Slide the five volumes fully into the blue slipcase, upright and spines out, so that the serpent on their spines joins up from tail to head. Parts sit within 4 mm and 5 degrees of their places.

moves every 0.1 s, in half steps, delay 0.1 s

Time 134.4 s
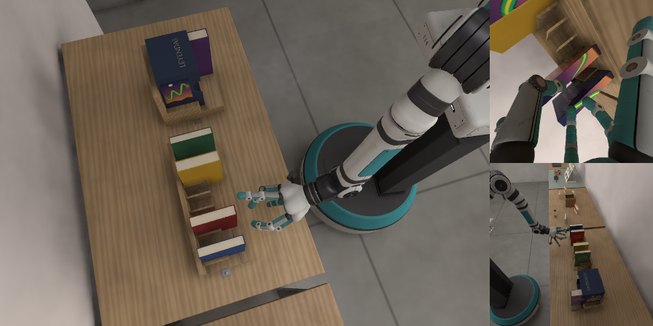C570 R511723297413541473529500404039t500473646i613463629m517522646r484522647l387463629e589601338

R515496438
R510496465
R504496489
R500496502
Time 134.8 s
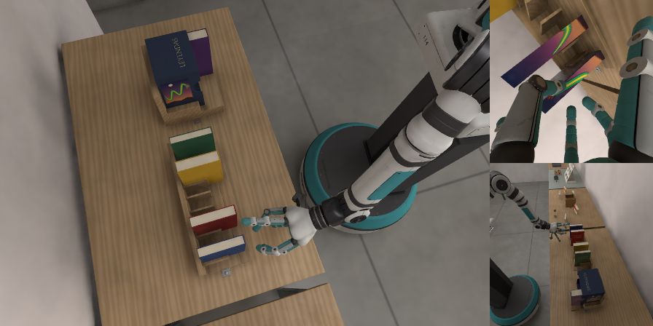C570 R514724284413542473530500405039t500473646i613463629m517522646r484522647l387463629e594603332

hold
hold
hold
R501498504
R501498506
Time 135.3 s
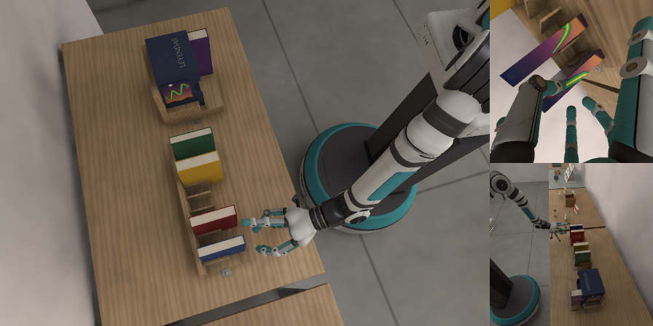C570 R514723284413542473530500405039t500473646i613463629m517522646r484522647l387463629e594603332

hold
hold
hold
R471496491
R438498481
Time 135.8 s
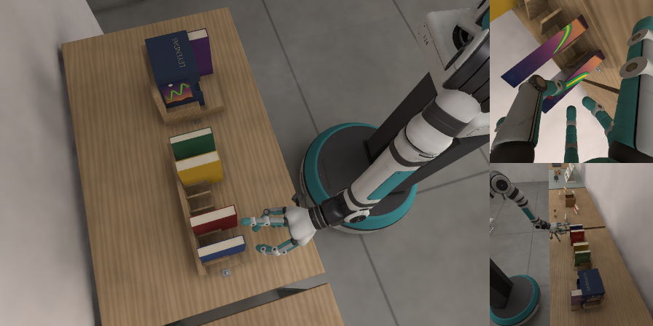C570 R514724284413542473530500405039t500473646i613463629m517522646r484522647l387463629e594603332

R422498481
R428496484500498500500t500501500m499499500r501498500
R445494491t500505500m497497500r503495500
R464496498t500508500m495494500r505493500
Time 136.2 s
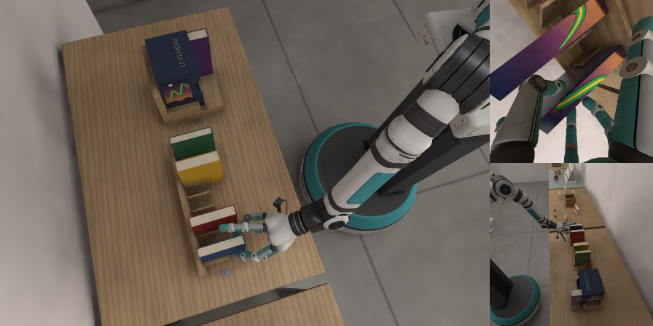C570 R499724280413542473530500405039t500473646i613463629m516522646r484522647l387463629e589608334

R484496501t500511500m493492500r507491500
Rt500505500m497497500r502497499
Rt500507495i498501501m496495496r504494495l502501502
Rt500519486i496502504m491485488r510484487l506502505
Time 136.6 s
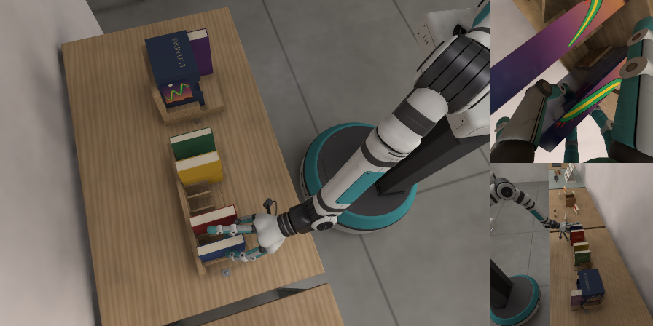C570 R494723279414542472531500405025t500480647i613463629m512517647r488517648l387463629e587610335

Rt500529476i494502505m485477480r516477480
R502496502t500528478i494502505m487479483r514478482l506502505
Rt500529479i494502505m489478485r513477484l506502505
Rt500528480i494502505m491478486r510476485l506502505
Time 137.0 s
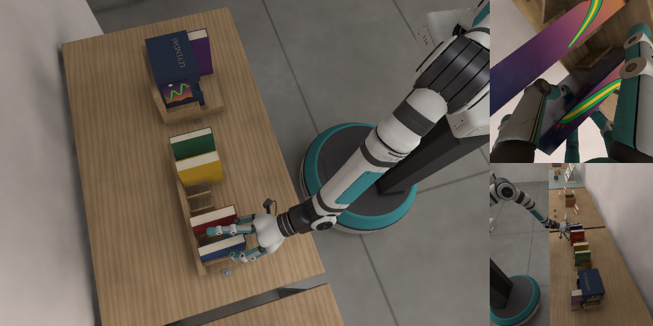C570 R494724279414542472531500405020t500482644i608465634m508516644r492516644l393465634e587610336

Ri494502504l506502504
Ri494502504m491477485l506502504
Ri494502504m492477485r509476484l507502504
R502494502i493502504l507502504
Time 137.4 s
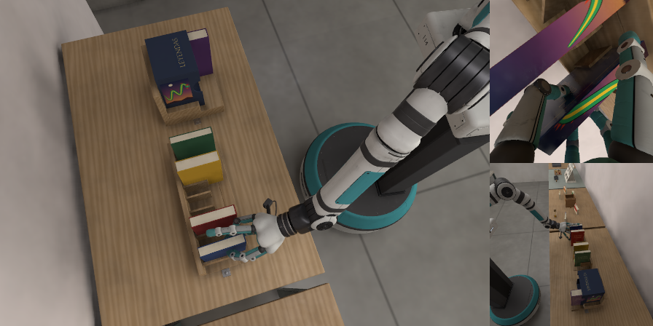C570 R494724279414542472531500405019t500482644i600468639m508516644r492516644l400468639e587610336

Ri493502504r508475484l507502504
Rl507502504
Rt500529479i496501502m493477486r507475484
hold
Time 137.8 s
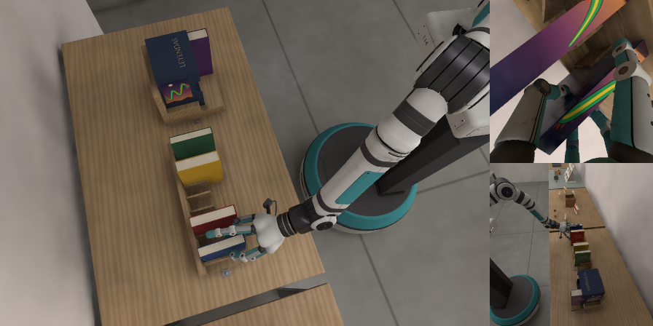C570 R494723279414542472531500405019t500482645i594469643m508516644r492516644l406470643e587610336

R511488504i497501501
R529476511
R550468517500502502500i498501501m494477486r506475485
R567468522499502504500
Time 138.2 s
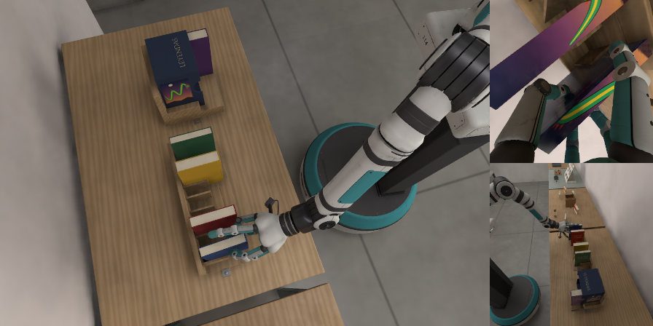C570 R496722280414542472531500405019t500482645i590471645m509515644r492515644l410471645e588608336

R581470526499502504500
R587466527497502504500t500529478m495477486r505474484
R586466531497504506500
R581470538r504474485
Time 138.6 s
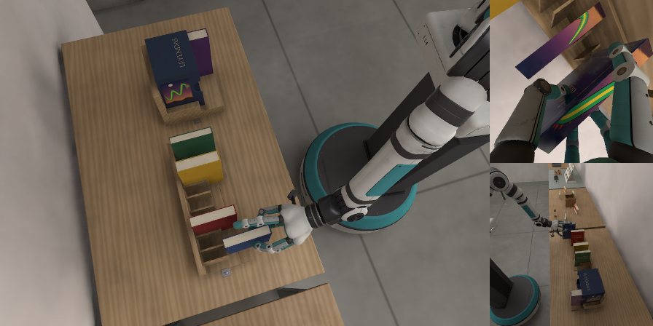C570 R512715284413540473529500404019t500482645i589471645m509515644r492515645l410471645e595597335

R565476550499502504500
R546476563499502504500m496477487r503474485
R526480575
R508484586500502502500
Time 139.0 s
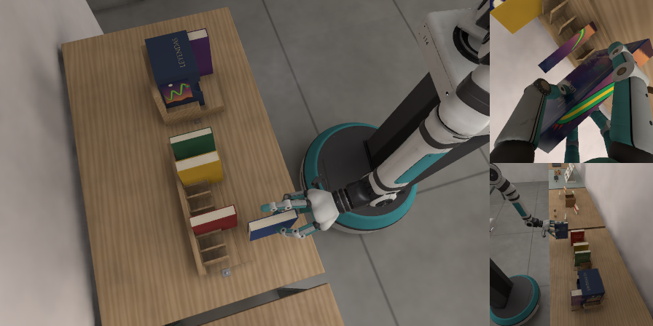C570 R526710294411538474528500404019t500481645i589471645m509515644r492515645l410471645e601589336

R492490596
R479494602m498477487r502474485
R472496605
R472496607
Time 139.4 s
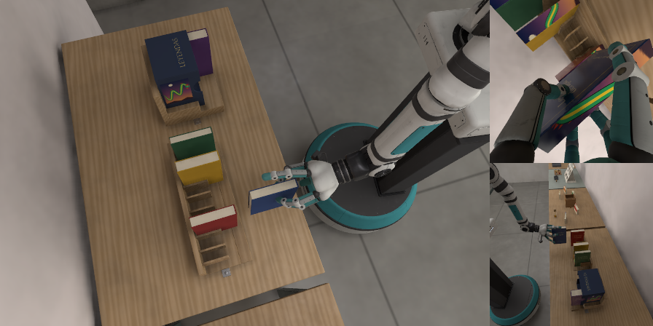C570 R526708311411537475527500404019t500481645i589471645m509515644r492515645l410471645e595585344

R474494605
R474494603m499477488r501473485
R472496603
R472498605
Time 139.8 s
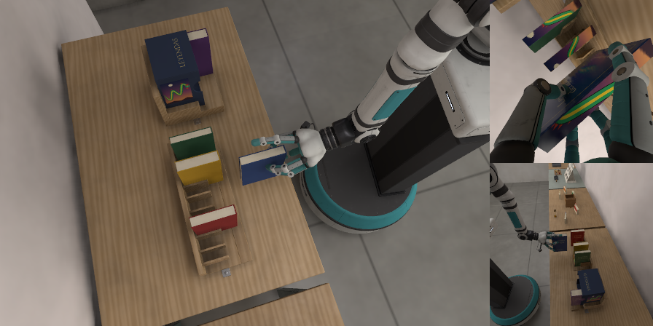C570 R518708335411537475527500404019t500481645i589471645m509515644r492515645l410471645e585583358

R472496607r500473486
R472494607
R472492605m500477489r499473486
R472494605
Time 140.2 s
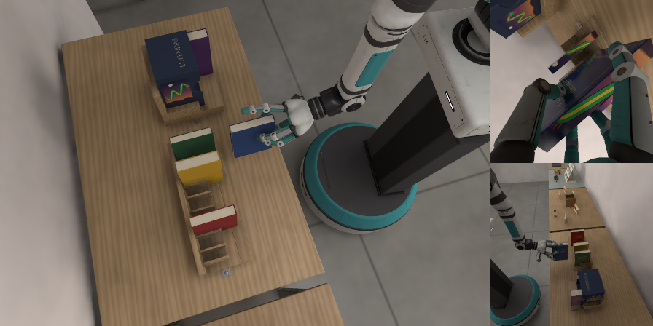C570 R512708357411537475527500404020t500481645i589471645m509515644r491515645l410471645e578583376

R472494607
R471498611
R473498611
R473498609m502477488r498473485
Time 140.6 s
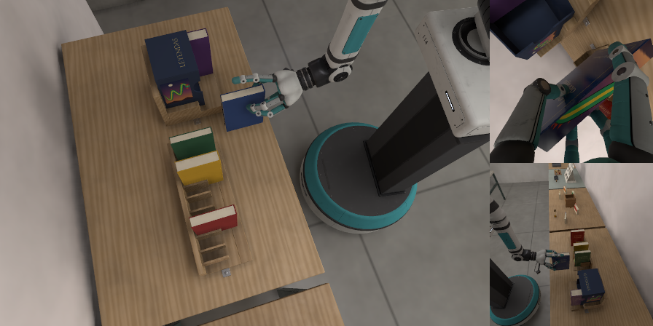C570 R506707380411537475527500404019t500481645i589471645m509514644r491514645l410471645e575583396

R474494605
R473494601
R471494599
R471498597t500531477m503478490r497473486
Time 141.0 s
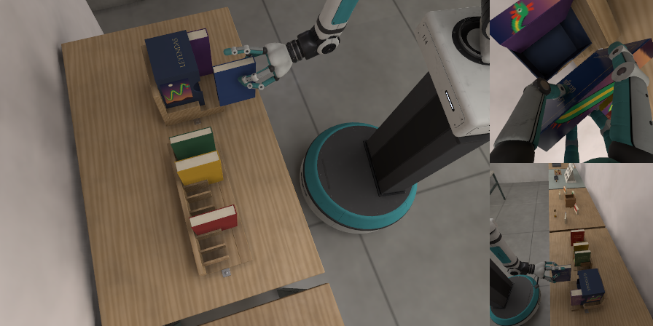C570 R499707402411537475527500404019t500480645i589471645m509514644r491514645l410471645e576584413

R477500587
R482500572
R488496549
R496496522
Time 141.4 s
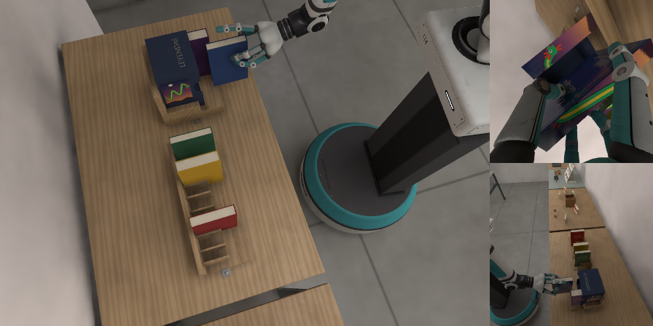C570 R494708421411537475527500404020t500480645i589471645m510514644r491514645l410471645e578587425

hold
Rm504477490r496473486
hold
hold
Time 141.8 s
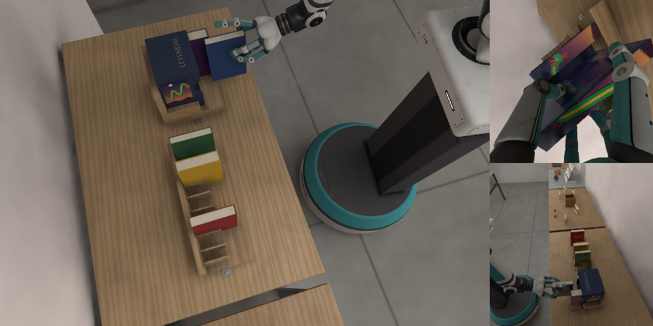C570 R493708424411537475527500404020t500480645i589471645m510514644r491514645l410471645e578587426

hold
R502498498
R503498496m505477490r495473486
hold
hold
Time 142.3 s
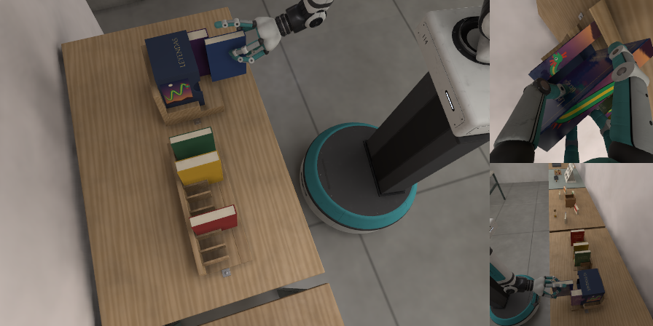C570 R493708423411537475527500404020t500480645i589471645m510514644r491514645l410471645e578588426

R502496500
R500498502
R491504507500502500500
R482514511
R475518514500504498500
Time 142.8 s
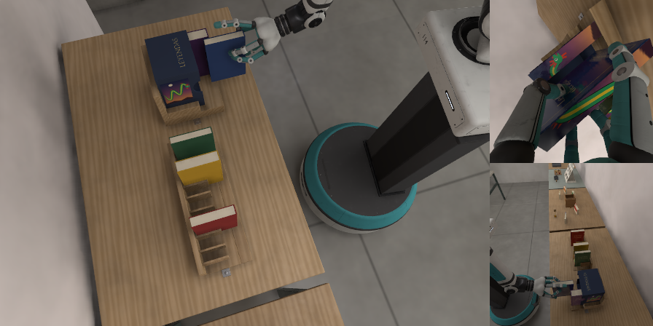C570 R492709424411537475526500404020t500480645i589471645m510514644r491514645l410471645e578588426

R475518514
R476512510500504498500t500531476m506477490r494473487
R479508507
R478504500
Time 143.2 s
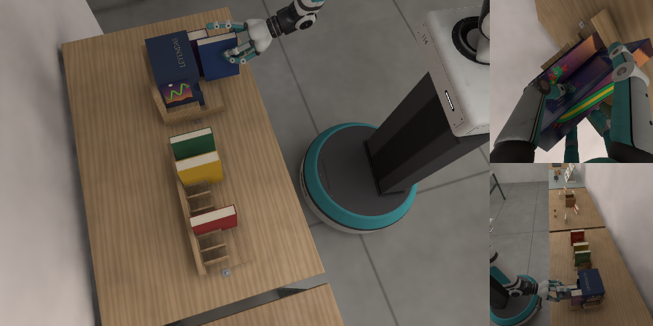C570 R486713426411539477524499403020t500480645i589471645m510514644r491514645l410471645e575593427

R476500496
R471498493
R465498490
R459500489
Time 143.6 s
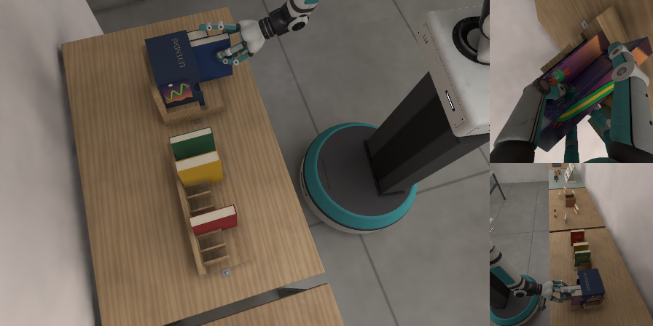C570 R481714426411539477524499403020t500480645i589471645m510514644r491514645l410471645e573595425

R454500486502500500500
R450500483500498500500
R450500483500496502500
R460500485
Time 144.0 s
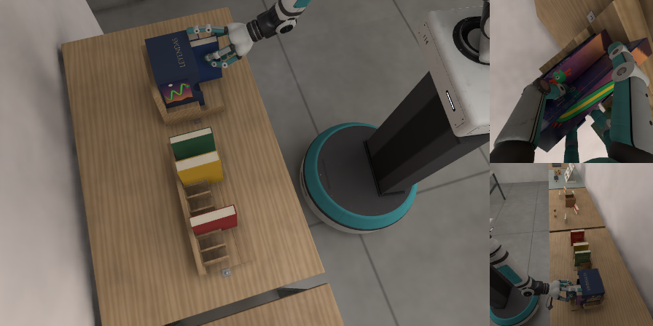C570 R471714423411539477525500403020t500480645i589471645m510514644r490514645l410471645e570598422

R470500487
R485498491
R496498497
Rt500530479m485481483r515479482
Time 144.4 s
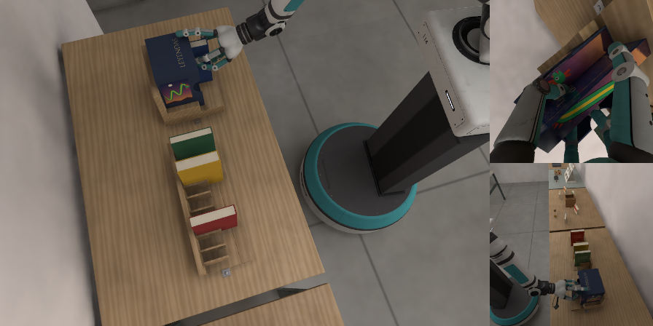C570 R465714421411538476526500403020t500480645i589471645m510514644r490514645l410471645e569601421

hold
R496500497t500523486m489485489r511483488
Rt500508496m499494497r502493497
Rt500499501m503499501r497499501
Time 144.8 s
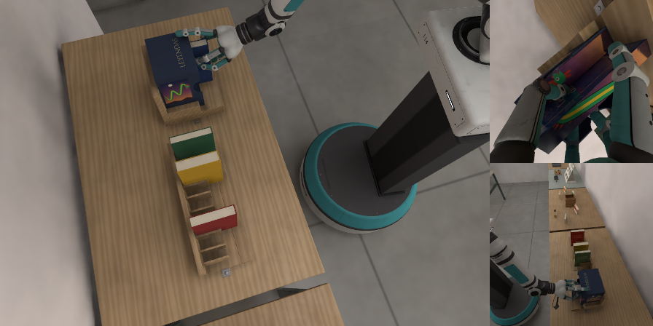C570 R465715421411538476526500403019t500481644i589471645m507515644r493515644l410471645e568601421

Rt500498501m503499501
Rt500498500m503499500r497499500
Rt500498500m503499500r497499500
Rt500496500m504500499r497500499
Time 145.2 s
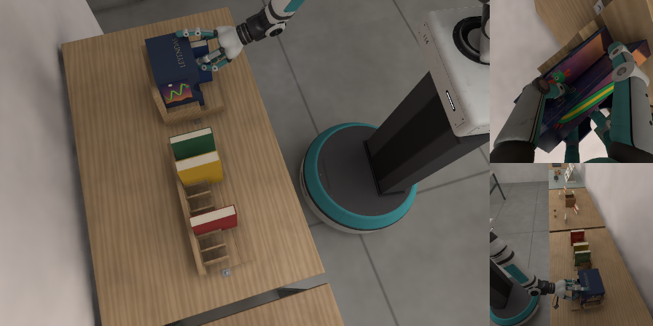C570 R465715420411538476526500403022t500480645i589471645m509517645r491517646l410471645e568601421

Rt500496501m504500500r497500499
Rt500496501r497500499
Rt500495502m503500500
R504498501t500493503m503502500r497501500
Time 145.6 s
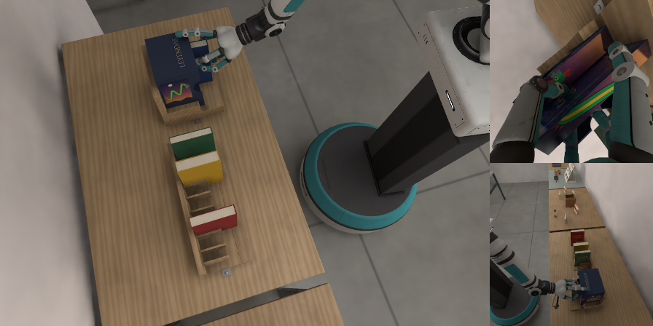C570 R465715420411538476526500403027t500478643i589471645m513517645r488517645l410471645e568602420

R537496510t500487504i512496494m506507501r493507501l489496493
R571494522t500486504i513496492m504507502r495507502l484495490
R590492519t500494501i513496492l484495489
R587494503t500501500i507498494r499503501l488496491
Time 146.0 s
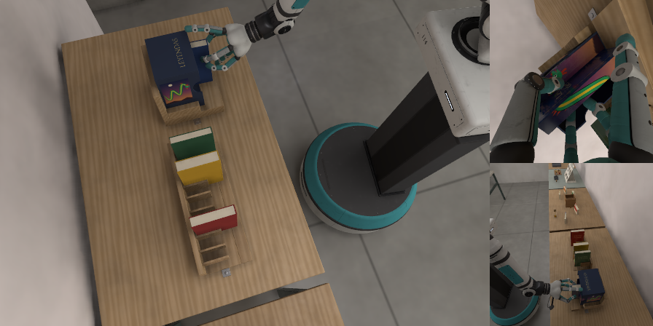C570 R474714423411538476526500403045t500466647i600468640m518523646r482523646l400467639e570598423

R566502469t500504499i507498495l491497493
R546506435t500503500i513495489m500501500
R532512410r500501500l496499497
R527514399i508497493
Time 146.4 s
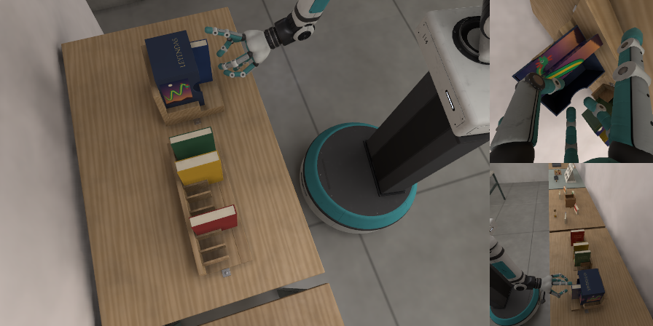C570 R487715414411538476526500403045t500469647i607465634m518524646r482524647l389464630e573594421

R526514393l499500499
R527512391i501500499
R524510393
R522508394
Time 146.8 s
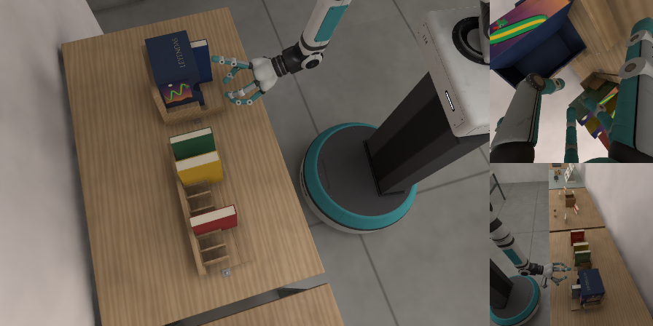C570 R491718392411538476526500403046t500469647i612463630m518525646r482525647l388464630e569594407

R520508392500498498500i502500498
R518510392
R516510391500498498500
R512510393501496496500i503499497
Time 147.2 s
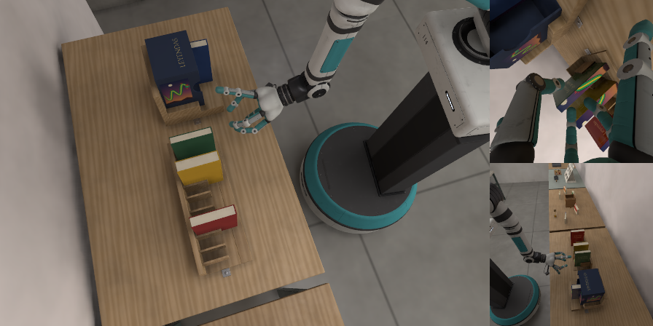C570 R495720369412539475527500404046t500469647i611464631m518525646r482525647l387464629e568595389

R510510396501496496500
R508510406
R507508420500498498500i502499498
R507506436
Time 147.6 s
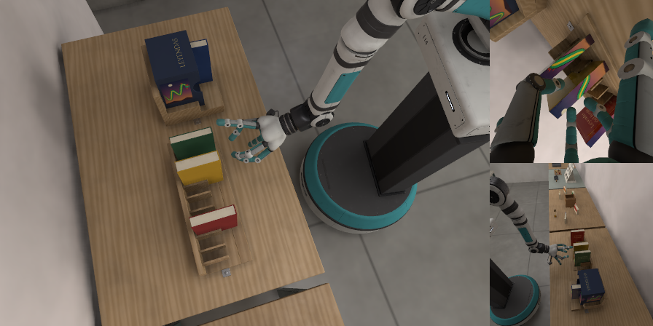C570 R497723347413541474529500404046t500469647i612464630m518525646r482525647l387464629e571597372

R504502464
Ri500500499
hold
hold
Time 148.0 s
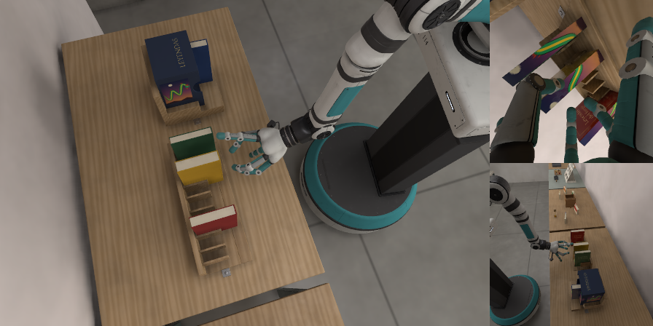C570 R497724340413542473529500404046t500469647i612464630m518525646r482525647l387464629e572598365

Ri503499497
Ri504499496
R501498504i504499496
Ri504499496
hold
